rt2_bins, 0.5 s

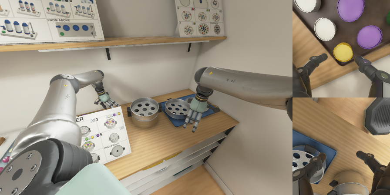R 625 61 189, 0 0 -100, -100 -2 0, 65, tips 0 -42 145, 23 102 129, 0 40 147, -23 102 129. L 454 694 64, 4 -17 -99, -24 96 -17, 58, tips 0 38 145, 23 -103 129, 0 -37 146, -23 -103 129. Base. Head 36 35. Camera 127 55 637, 66 47 -58, 58 -81 0

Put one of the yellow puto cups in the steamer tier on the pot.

0 128 128 128 128 128 128 123 128 128 128 128 128 128 128 128 128 128 128 128 126 128 115 128 128 130 137 128 128 128 128 128 128 128 128 128 128 128 128 128 128 128 128 128
